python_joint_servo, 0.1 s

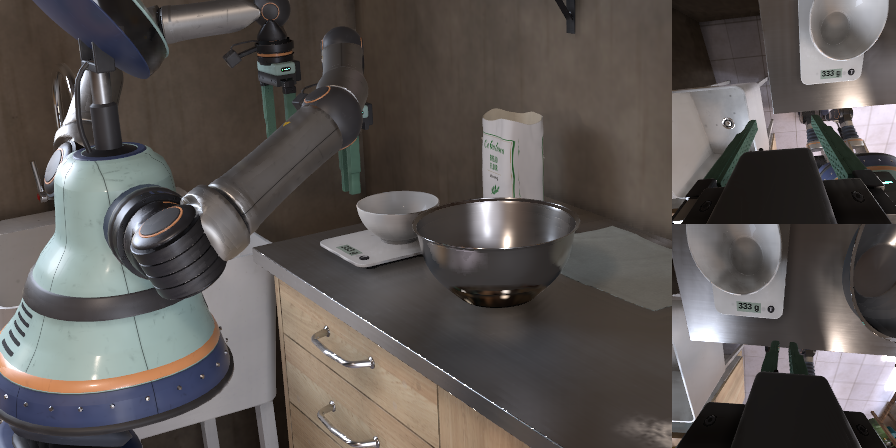R joints 114 -11 -93 50 -67 100 -118, 458 80 165, 0 0 -100, 0 -100 0, 14. L joints -32 137 44 86 128 -94 27, 440 308 211, 0 0 -100, 0 -100 0, 80. Torso joints 305. Camera -361 -1513 664, 42 86 -30, 89 -46 -7
right.servo_j([1.996, -0.188, -1.627, 0.873, -1.162, 1.739, -2.057])
right.gripper.move(0.014)
left.servo_j([-0.559, 2.388, 0.777, 1.493, 2.233, -1.647, 0.478])
left.gripper.move(0.080)
torso.move(0.305)

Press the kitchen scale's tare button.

right.servo_j([1.909, -0.310, -1.671, 0.684, -1.213, 1.691, -2.141])
right.gripper.move(0.001)
left.servo_j([-0.559, 2.388, 0.777, 1.492, 2.234, -1.647, 0.477])
